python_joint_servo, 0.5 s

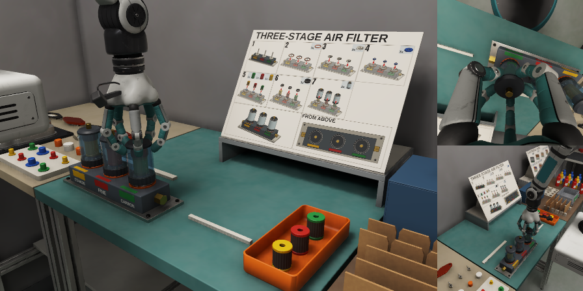R joints 2 16 143 0 21 -55, 380 -12 134, 0 0 -100, 60 80 0, 48, tips 0 -32 145, 29 -10 145, 18 25 146, -19 27 146, -32 -11 146. Torso joints 805. Base. Camera -79 -615 391, 72 61 -33, 64 -77 -3
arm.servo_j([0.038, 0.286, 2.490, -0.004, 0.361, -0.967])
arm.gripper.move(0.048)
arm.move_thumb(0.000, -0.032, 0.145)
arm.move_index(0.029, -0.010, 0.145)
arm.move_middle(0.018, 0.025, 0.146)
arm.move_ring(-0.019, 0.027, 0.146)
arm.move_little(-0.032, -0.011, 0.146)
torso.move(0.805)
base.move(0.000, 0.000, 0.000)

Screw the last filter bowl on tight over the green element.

arm.servo_j([0.032, 0.292, 2.484, -0.008, 0.363, 0.092])
arm.gripper.move(0.033)
arm.move_thumb(0.000, -0.019, 0.140)
arm.move_index(0.016, -0.007, 0.140)
arm.move_middle(0.004, 0.011, 0.138)
arm.move_ring(-0.014, 0.003, 0.136)
arm.move_little(-0.012, 0.006, 0.134)
